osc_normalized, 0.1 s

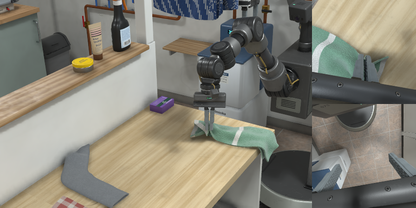R 313 51 207, 0 0 -100, 0 100 0, 110. L 105 832 52, -12 25 -96, 90 43 0, 4. Camera -604 2133 879, 52 -73 -44, -82 -57 -4

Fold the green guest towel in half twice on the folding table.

[0.000, 0.000, 0.000, 0.000, 0.000, 0.000, -1.00, 0.001, -0.003, 0.001, 0.000, 0.000, 0.000, 1.00]
